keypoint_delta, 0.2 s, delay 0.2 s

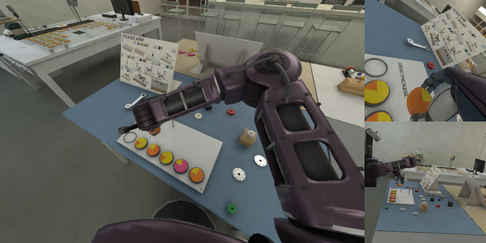R -117 401 291, 0 100 0, -23 0 97, 45, tips 12 11 104, 20 68 105, 5 68 105, -8 36 47, -18 35 42. Base. Camera 512, 0 78 63, 100 0 0

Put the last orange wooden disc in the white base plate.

R500499499497500513504500485t501519497i499491499m500490498r500499501l500500500 B515506540
